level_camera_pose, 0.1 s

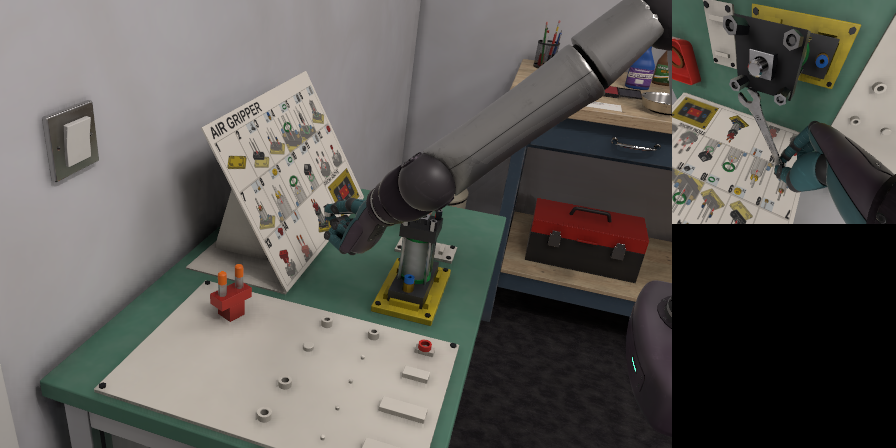R 20 457 928, -69 9 72, 9 100 -3, 0, tips 15 41 124, 16 54 125, 6 45 63, -10 43 56, -22 42 51. Base. Camera 588, 3 46 89, 100 -6 0
R505614482431509572509600497000t500500500i500500500m500500500r500500500l500500500 B500500500

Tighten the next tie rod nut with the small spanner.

R507614482429508570509600498000t500511496i502487495r500499500
